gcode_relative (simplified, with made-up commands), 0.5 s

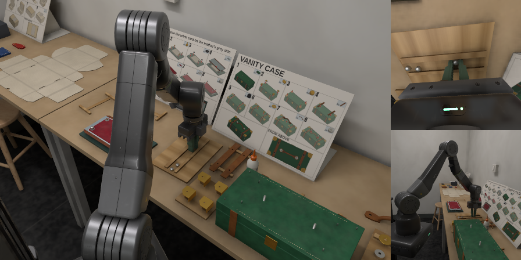R 429 358 21, 0 0 -100, 90 43 0, 12. Base. Camera 8 -428 834, 37 68 -64, 88 -48 0

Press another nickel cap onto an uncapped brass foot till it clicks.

G91 G1 X-14.7 Y19.2 Z33.4 A0.3 B-0.1 C1.0 S0.0
